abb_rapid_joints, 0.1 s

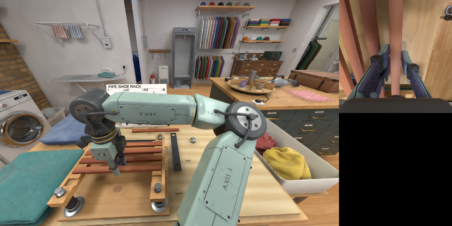R joints 61 113 -62 130 -55 95 2, 527 71 136, 0 0 -100, -96 27 0, 21. Torso joints 618. Base. Camera 241 -28 510, 81 -26 -52, -31 -95 0
MoveAbsJ [60.6,112.5,-62.0,129.5,-55.1,95.1,2.0], vmax, fine, tool0;
g_MoveTo 20.6;
Set_torso [617.5];
Set_base [0.0,0.0,0.0];

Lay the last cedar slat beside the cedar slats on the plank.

MoveAbsJ [60.6,112.6,-62.0,129.5,-55.1,95.1,2.0], vmax, fine, tool0;
g_MoveTo 34.0;
